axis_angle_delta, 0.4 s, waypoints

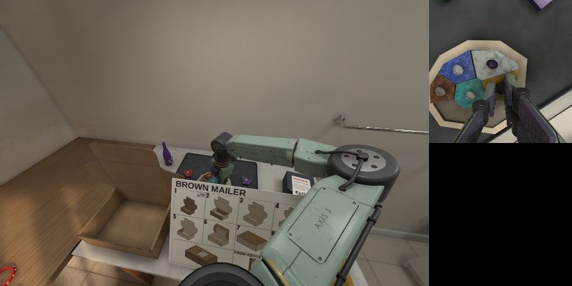R 667 25 786, 0 0 -100, -71 -71 0, 11. Base. Camera 242 9 1361, 79 8 -61, 11 -99 0

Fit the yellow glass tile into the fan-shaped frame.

position: 0.0 0.0 0.1; gripper: 2.6
base: 0.0 0.0 0.0
